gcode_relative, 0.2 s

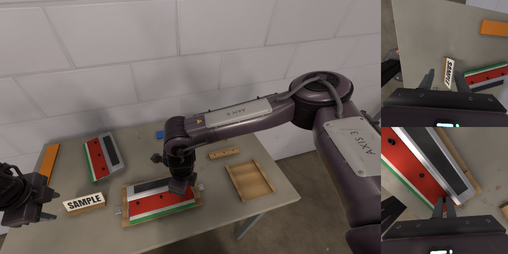R 391 -11 52, 0 0 -100, 91 -42 0, 8. L 351 367 124, 16 3 -99, 97 17 16, 50. Base. Camera 135 -7 628, 69 -8 -72, -11 -99 0

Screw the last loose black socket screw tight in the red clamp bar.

T1 G91 G1 X0.4 Y0.2 Z-0.1 A-0.1 B0.0 C-8.2 S0.0
